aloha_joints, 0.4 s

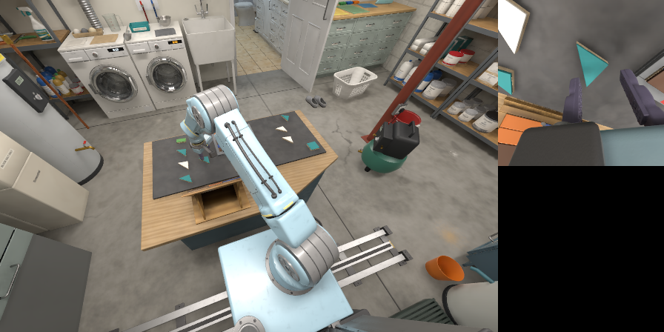R joints -19 57 0 82 -12 48 -39, 630 193 56, 0 0 -100, 70 -71 0, 45. Torso joints 595. Base. Camera 10 162 744, 57 -20 -80, -32 -95 0
[-0.327, 0.988, -0.005, 1.438, -0.206, 0.832, -0.679, 0.63, 0.595, 0.000, 0.000, 0.000]

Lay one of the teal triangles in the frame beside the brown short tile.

[-0.328, 0.996, -0.005, 1.435, -0.206, 0.828, -0.676, 0.63, 0.595, 0.000, 0.001, 0.000]
